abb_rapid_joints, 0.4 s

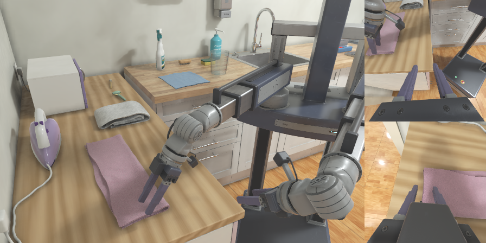R joints 21 73 73 -13 -60 25, 658 -451 926, 40 -36 -84, -67 -74 0, 40. L joints -18 146 155 48 -108 74, 593 -188 976, -52 -58 -63, -74 67 0, 40. Torso joints 637. Camera 1150 -177 1472, -84 -29 -47, -33 95 0
T_ROB_R: MoveAbsJ [20.7,73.1,73.1,-13.3,-59.5,25.3], vmax, fine, tool0;
T_ROB_R: g_MoveTo 40.3;
T_ROB_L: MoveAbsJ [-18.3,146.2,155.2,48.4,-108.3,74.5], vmax, fine, tool0;
T_ROB_L: g_MoveTo 40.2;
Set_torso [637.3];

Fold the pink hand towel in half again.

T_ROB_R: MoveAbsJ [23.1,92.2,92.2,-7.8,-69.3,20.4], vmax, fine, tool0;
T_ROB_L: MoveAbsJ [-18.3,145.9,154.8,48.5,-108.3,74.5], vmax, fine, tool0;
